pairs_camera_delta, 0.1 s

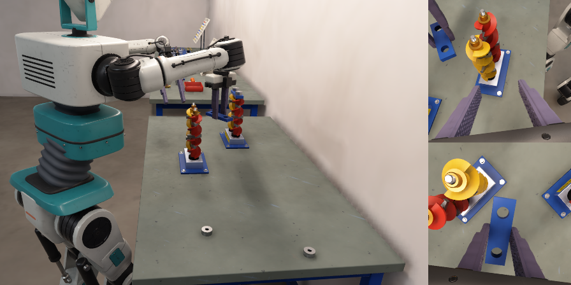R 20 -111 1438, -4 93 37, 71 -23 67, 35. L -166 -178 1504, 22 96 -19, -89 12 -43, 67. Base. Camera 629, 5 -93 -37

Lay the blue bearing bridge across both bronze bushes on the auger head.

R: position x=-14 y=-23 z=-14 rotation rx=-0.6 ry=+7.8 rz=+3.4 grip=-12 | L: position x=+0 y=+0 z=+0 | base forward=+0 left=+0 turn_left=+0.0
